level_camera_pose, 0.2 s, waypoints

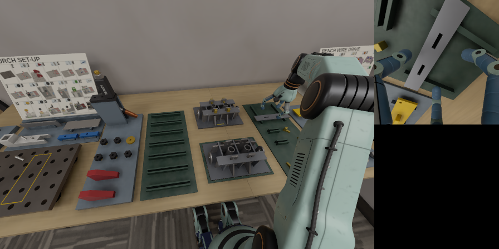R 481 482 509, 0 100 0, -12 0 99, 87, tips 0 -51 146, 45 26 147, -44 26 146. Base. Camera 536, 0 77 64, 100 0 0
R620620377500600500488500599087t500500500i500500500m500500500 B500500500

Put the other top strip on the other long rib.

R621621378501600500488500599087m499500500
